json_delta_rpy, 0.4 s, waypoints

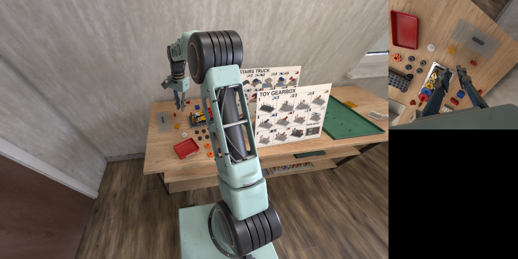R 609 118 128, 0 1 -100, 64 77 0, 22. Base. Head -8 48. Camera -2 124 602, 66 -9 -74, -14 -99 0

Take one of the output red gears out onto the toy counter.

{"arm": {"position": {"x": -19.9, "y": -101.7, "z": 8.0}, "rotation": {"roll": -0.3, "pitch": 0.2, "yaw": -27.2}}, "head": {"pan": 0.2, "tilt": -0.1}}
